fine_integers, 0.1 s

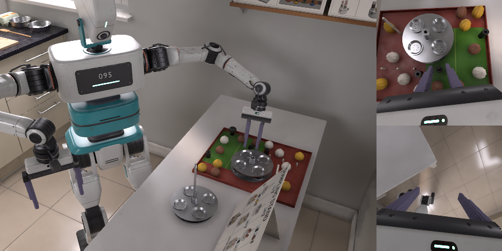R 409 -251 938, 0 0 -100, 1 -100 0, 128. L 321 574 819, 29 -30 -91, -70 -71 0, 41. Base. Camera 1292 -235 1758, -74 37 -56, 44 90 2
40897,-25100,93847,-31410,-132,27,12800,32133,57372,81946,26987,-11085,5860,4088,0,0,0

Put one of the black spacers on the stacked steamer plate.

40886,-25117,93842,-31407,-129,27,12800,32094,57369,80959,27016,-11071,5881,3589,-25,-2,0
